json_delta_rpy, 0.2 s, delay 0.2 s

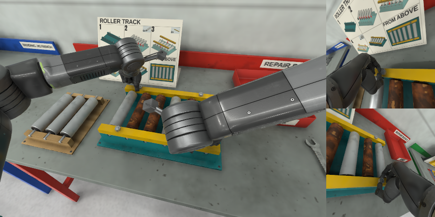R 412 -16 69, 0 0 -100, 87 -49 0, 4, tips 18 33 106, 18 60 108, 7 45 63, -10 43 56, -22 42 51. L 636 240 69, -1 -1 -100, -86 -51 1, 0, tips 14 -39 103, 19 -54 109, 7 -45 63, -10 -43 56, -22 -42 51. Base. Camera 161 23 458, 69 16 -71, 20 -98 -3

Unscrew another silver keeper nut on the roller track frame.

{"right": {"position": {"x": 0.8, "y": -0.2, "z": -0.1}, "rotation": {"roll": 0.0, "pitch": -0.1, "yaw": 20.1}, "grip": 0.00}, "left": {"position": {"x": -0.7, "y": -1.2, "z": -0.4}, "rotation": {"roll": 0.0, "pitch": 0.0, "yaw": 20.1}}}
